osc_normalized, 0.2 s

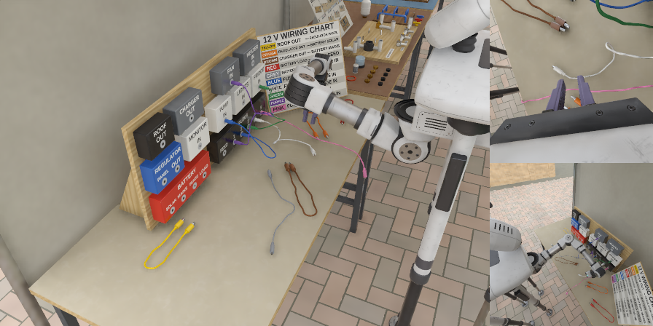R 646 -238 116, 1 45 -89, 99 -11 -4, 24. Base. Camera 145 1166 1051, 39 -69 -61, -88 -46 -4

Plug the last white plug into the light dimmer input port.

[-0.049, 0.032, -0.031, 0.008, -0.028, 0.201, 0.56, 0.000, 0.000, 0.000]
